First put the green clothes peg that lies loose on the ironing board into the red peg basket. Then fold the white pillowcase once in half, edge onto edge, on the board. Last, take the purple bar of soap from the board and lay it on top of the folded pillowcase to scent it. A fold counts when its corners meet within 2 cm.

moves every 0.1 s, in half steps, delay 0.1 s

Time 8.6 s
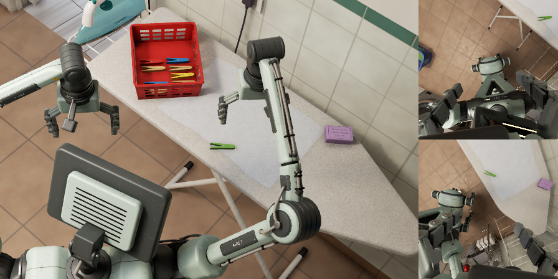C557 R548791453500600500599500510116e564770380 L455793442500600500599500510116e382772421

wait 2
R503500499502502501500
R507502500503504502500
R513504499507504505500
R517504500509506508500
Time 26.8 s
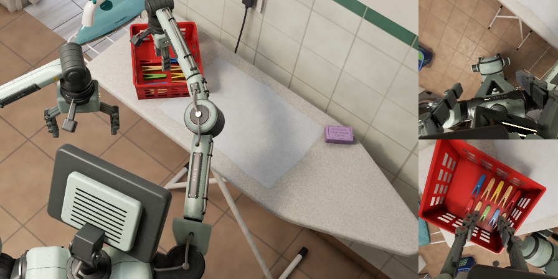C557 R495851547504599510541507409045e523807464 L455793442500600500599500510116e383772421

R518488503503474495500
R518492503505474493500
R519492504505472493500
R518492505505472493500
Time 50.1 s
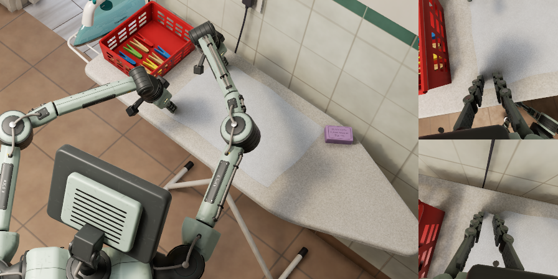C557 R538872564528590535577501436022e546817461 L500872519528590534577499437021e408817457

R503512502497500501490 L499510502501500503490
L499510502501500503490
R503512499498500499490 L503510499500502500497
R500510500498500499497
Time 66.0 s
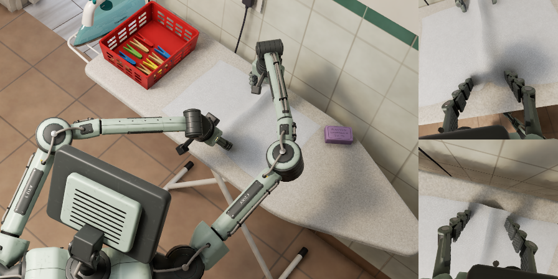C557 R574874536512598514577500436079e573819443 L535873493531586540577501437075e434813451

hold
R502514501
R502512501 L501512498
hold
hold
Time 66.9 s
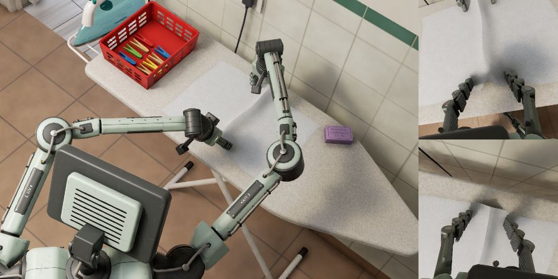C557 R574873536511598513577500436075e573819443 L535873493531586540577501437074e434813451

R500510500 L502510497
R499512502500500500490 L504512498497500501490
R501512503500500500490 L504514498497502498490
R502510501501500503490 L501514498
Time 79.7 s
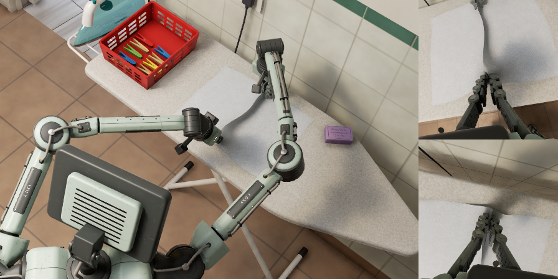C557 R574872536511598513577500436004e573819443 L535871492532586539577500437007e432811451

hold
hold
hold
R498504503 L502502501500500500500
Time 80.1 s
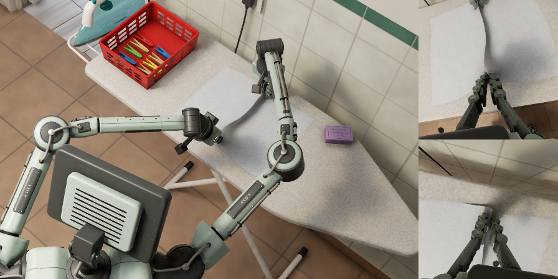C557 R574872535511598513577500436003e574819443 L535871492532586539577500436007e432811451

hold
L500504500
R502502501 L500506500499500502490
hold
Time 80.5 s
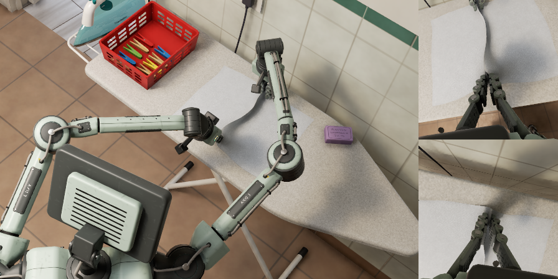C557 R574872536511598513577500436004e573819443 L535871492532586540577501436006e433811451

hold
L500504500498500499500
hold
L500506500
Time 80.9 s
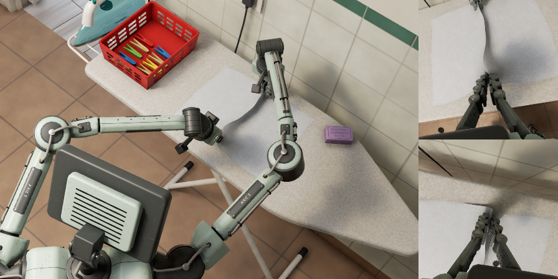C557 R574872536511598513577500436005e573819443 L535870493532586540577500436005e432811451

hold
hold
hold
hold
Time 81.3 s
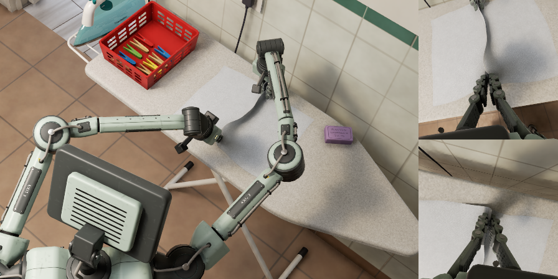C557 R574872536511598513577500436004e573819443 L535870493532586540577500436005e432811451

hold
hold
hold
hold
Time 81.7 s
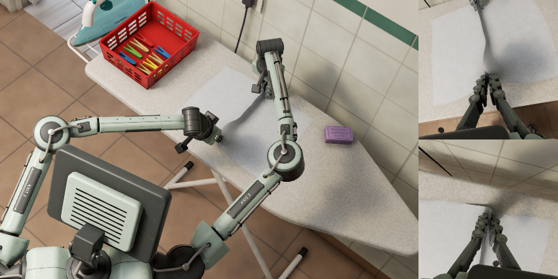C557 R574872536511598513577500436004e574819443 L535870493532586540577500436005e432811451

hold
hold
hold
hold
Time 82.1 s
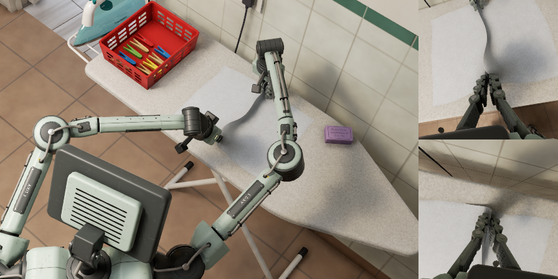C557 R574872536511598513577500436004e573819443 L535870493532586539577500436005e432811451

hold
hold
hold
hold
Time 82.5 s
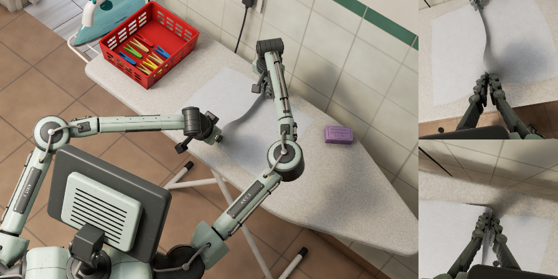C557 R574872536511598513577500436004e573819443 L535870493532586540577500436005e432811451

hold
hold
hold
hold
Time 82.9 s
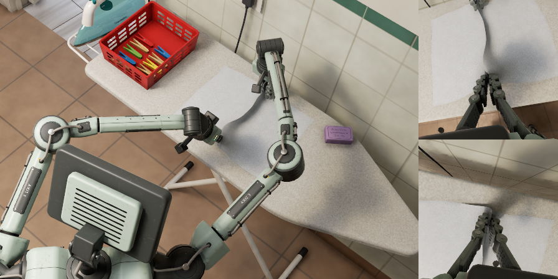C557 R574872536511598514577500436003e573819443 L535870493532586539577500436005e432811451

hold
hold
hold
hold
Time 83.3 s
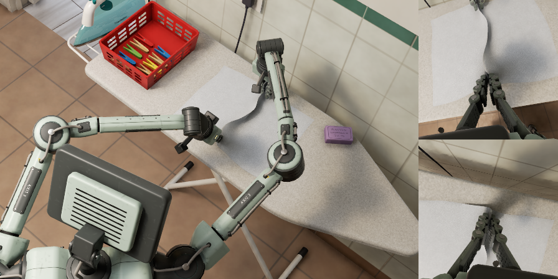C557 R574872536511598513577500436004e573819443 L535870493532586539577500436005e432811451

hold
hold
hold
hold
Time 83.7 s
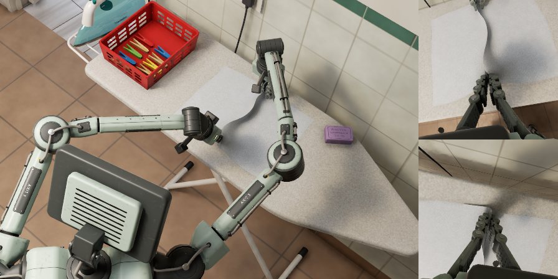C557 R574872536511598513577500436004e573819443 L535870493532586539577500436005e432811451

hold
R498498503498500499500 L502500497497500498500
R498490503 L506494495494500498500
R497484501498498496500 L506488495493500495500
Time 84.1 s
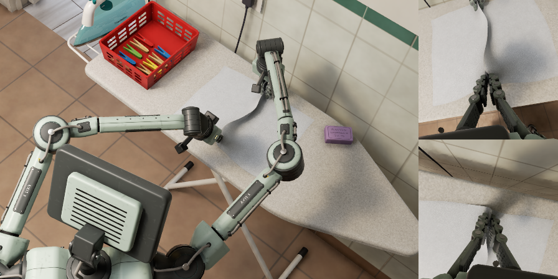C557 R574872536512599513577499436003e572818444 L535870493533586539577499436004e432811451

R501478498497498493500 L505482493495502494500
R503474499496500492500 L503478495495500494500
R504470498496502492500 L504472498495500494500
R503504499500500500500 L500506500502500501500
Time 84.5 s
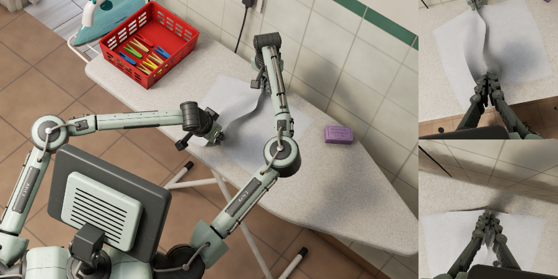C557 R574868536515598511578496437004e571817444 L536865491536586535577493436002e431811451

R500502500
hold
L497520501502500504500
hold
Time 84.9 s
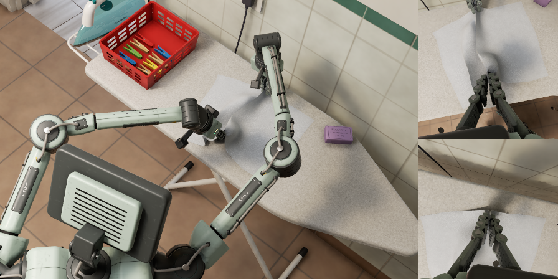C557 R574868536515598511578496437004e571817444 L536865491536586535577493436004e431811451

L500508500502500501500
hold
L500498500
hold
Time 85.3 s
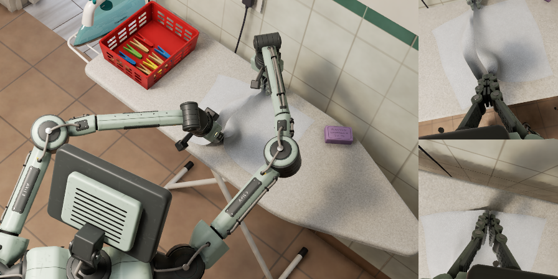C557 R574868536515598511578496437004e571817444 L536867491535586536577495436000e431811451

hold
hold
hold
hold
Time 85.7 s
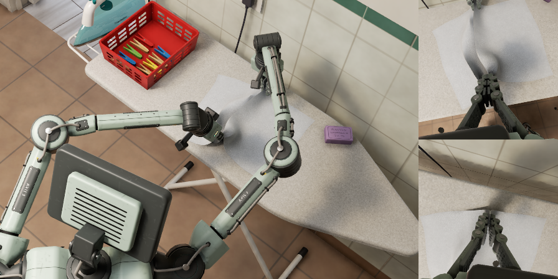C557 R574868536515598511578496437004e571817444 L536867492535586536577495436000e431811451

hold
hold
hold
hold
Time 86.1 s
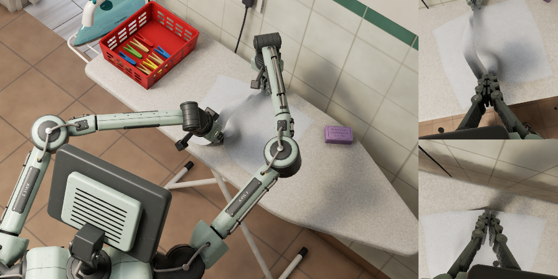C557 R574868536515598511578496437003e571817444 L536867492535586536577495436000e431811451

hold
hold
hold
hold
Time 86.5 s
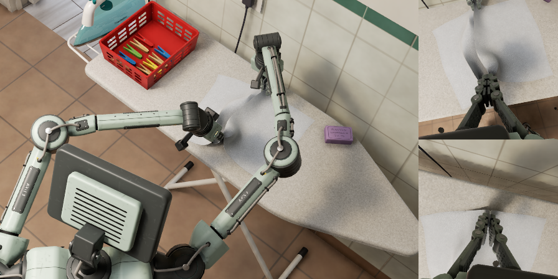C557 R574869536515598511578496437004e571817444 L536867492535586536577495436000e431811451

hold
hold
hold
hold
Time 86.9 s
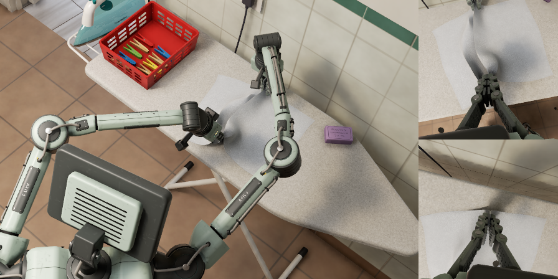C557 R574869536515598511578496437003e571817444 L536867492535586536577495436000e431811451

hold
hold
hold
hold
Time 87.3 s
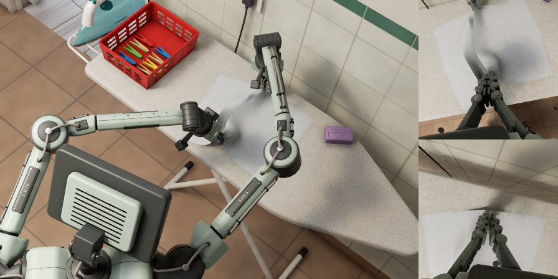C557 R574869536515598511578496437003e571817444 L536867492535586536577495436000e431811451

hold
R501484498498502496500 L501498498498500499500
R502474497495502494500 L504496498497500498500
R501474498495500494500 L504490498498500496500
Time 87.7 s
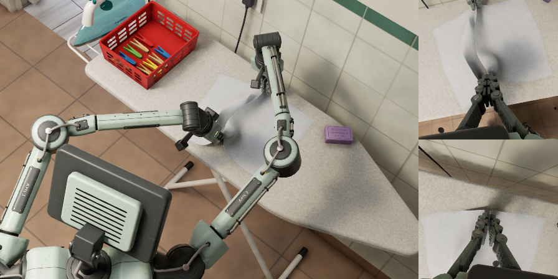C557 R574866536517598510577493436003e570815445 L536867491536587535577494436000e431811451

R502482497496500495500 L504486498498500496500
R502484497498500496500 L503486499497500498500
R504486498498500496500 L502486497497500498500
R503486499498500496500 L504486498498500496500
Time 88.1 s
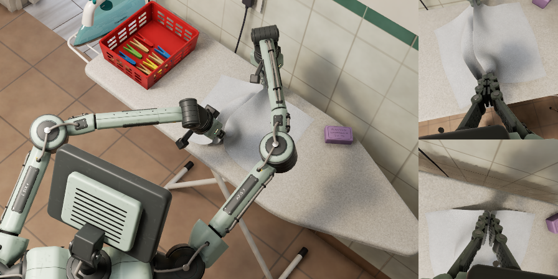C557 R575862535520598507577489437003e568814446 L537864491538586533577491436000e431811451

R501484498 L504484498498500496500
R502486497498500496500 L504486498
R503488495498500496500 L504486498497500498500
R502488497498500496500 L504486498498500496500
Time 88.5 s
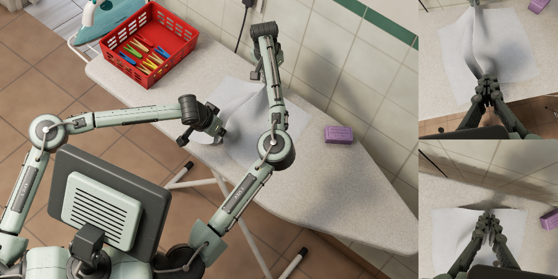C557 R575859534523597506576486437004e566813447 L538860490540586532576488437000e431810451

R502486497 L504486498498500496500
R502486497498500496500 L504486498498500496500
R504488498 L504488498
L502494501498500499500
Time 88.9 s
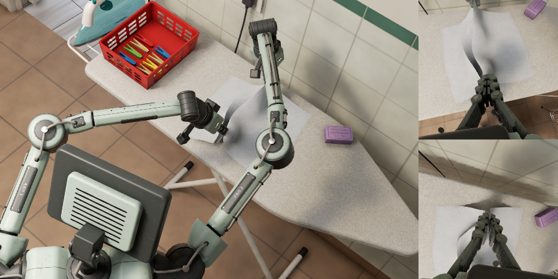C557 R575856534525597504576483437004e565811447 L538857490542586530576485437000e430810451

R500498500
L500500500
hold
hold
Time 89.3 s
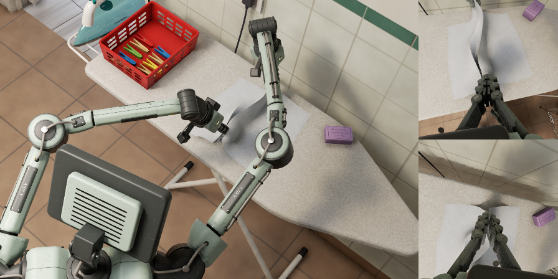C557 R576855533525597504576483437003e565811447 L539857490542586530576484437000e430810451

hold
hold
hold
hold
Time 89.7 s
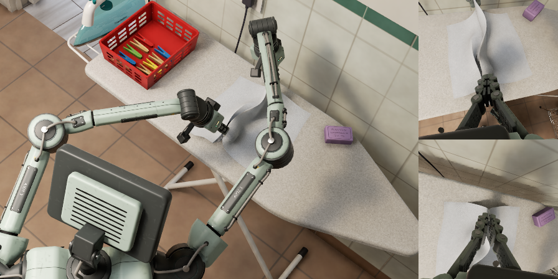C557 R576855533525597504576483437004e565811447 L539857490542586530576484437000e430810451

L499500502500500500514
R504508498502500501500 L491504506502500504509
R507516497505500506500 L482508512504500508500
R509522494508500510500 L474510516505500511500
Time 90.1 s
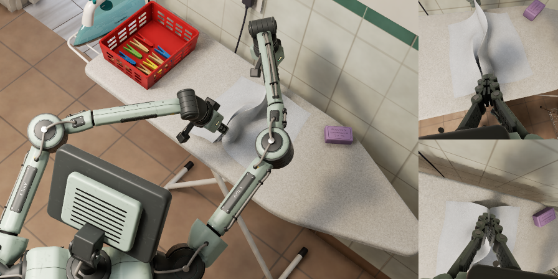C557 R576856533525597506576484437005e568812446 L537857491541586531576486437003e430810451

R510524492508500510500 L470510518506500512500
R509526494508500510500e531510473 L469510520506500512500
R507524493508500510500 L470508518506500512500
R505520493509500508500 L474508516505500511500
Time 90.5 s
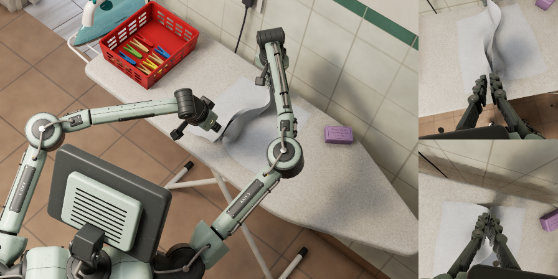C557 R578861532518598512577494436004e575815440 L531859495533588535577496436008e428808451

R506516495507500507500 L478508514504500508500
R502510497504500505500 L487506508
L496502502501500503500
hold
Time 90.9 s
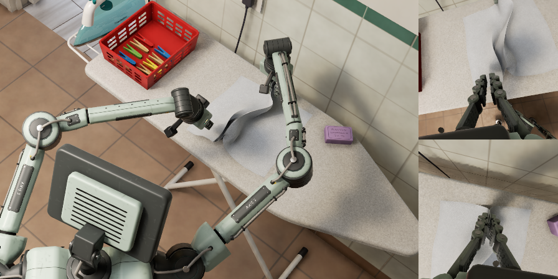C557 R579865531513598516577500436003e578817437 L527861497529588537577501436008e427808451

hold
hold
hold
hold
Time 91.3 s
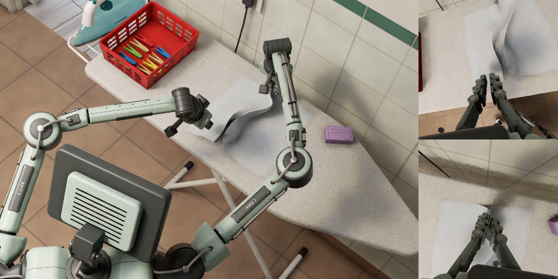C557 R579865531513598516577500436003e578817437 L527860497529588537577502436008e427808451

R503500499500500500524
hold
hold
hold
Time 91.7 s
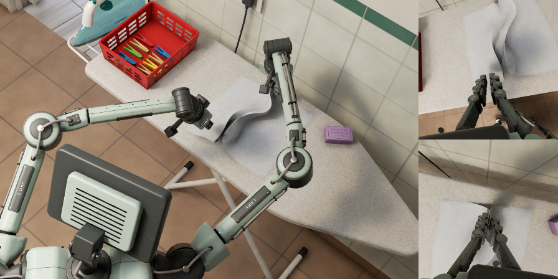C557 R579864531513598516577500436003e578817437 L527860497529588537577502436008e427808451

hold
hold
hold
hold
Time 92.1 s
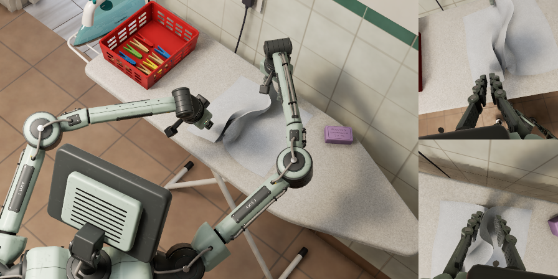C557 R579864531513598516577500436030e578817437 L527860497529588537577502436008e427808451

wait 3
R497478501501500498500 L498502503
R497456501 L494504508
R493452503504500498500 L492506509
R491462503505500496500 L490508508499500502500
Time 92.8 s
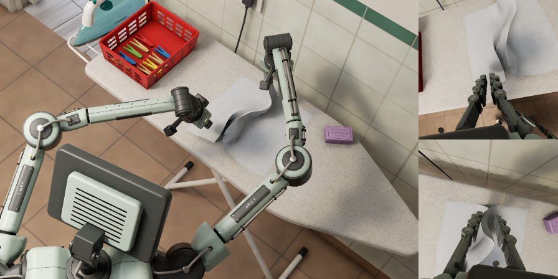C557 R578857531514597517577500436030e577814437 L526861499529588537577502436008e427809451

R480480508505500496500 L490508510
R466494513506500495500 L489506512
R451500522507500493500e483486510 L488506511497500501500
R440500527507500493500 L488506511
